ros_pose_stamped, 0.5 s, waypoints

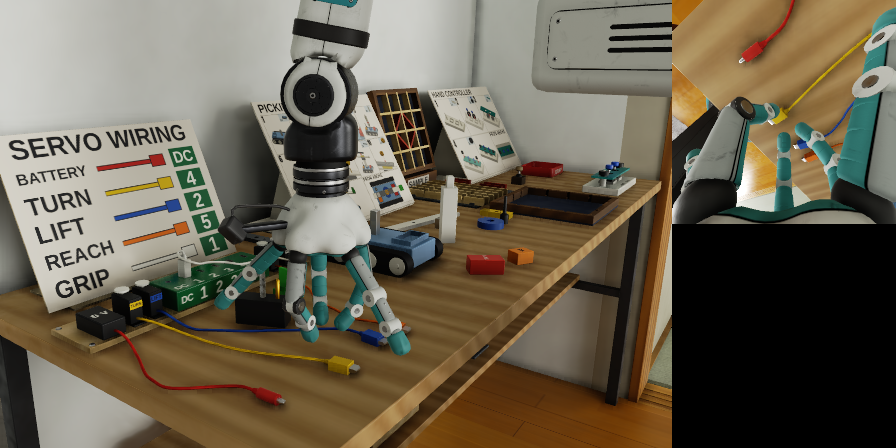R 367 271 61, 0 0 -100, 35 -94 0, 30, tips 0 -23 147, 113 -37 129, 13 19 147, -14 19 147, -112 -36 129. Base. Camera -129 661 342, 75 -61 -26, -64 -77 0
pose: {position: {x: 0.3671, y: 0.2712, z: 0.0608}, orientation: {x: 0.985, y: 0.175, z: -0.002, w: 0.001}}
gripper: {position: 0.0298}
thumb: {thumb_x: 0.0000, thumb_y: -0.0226, thumb_z: 0.1468}
index: {index_x: 0.1127, index_y: -0.0365, index_z: 0.1293}
middle: {middle_x: 0.0131, middle_y: 0.0189, middle_z: 0.1467}
ring: {ring_x: -0.0136, ring_y: 0.0187, ring_z: 0.1467}
little: {little_x: -0.1125, little_y: -0.0362, little_z: 0.1295}
base: {forward: 0.0000, left: 0.0000, turn_left: 0.000}

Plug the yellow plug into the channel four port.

pose: {position: {x: 0.3492, y: 0.2695, z: 0.0504}, orientation: {x: 0.984, y: 0.175, z: -0.002, w: 0.002}}
gripper: {position: 0.0301}
index: {index_x: 0.1129, index_y: -0.0365, index_z: 0.1296}
middle: {middle_x: 0.0129, middle_y: 0.0189, middle_z: 0.1467}
ring: {ring_x: -0.0135, ring_y: 0.0187, ring_z: 0.1467}
little: {little_x: -0.1125, little_y: -0.0360, little_z: 0.1293}
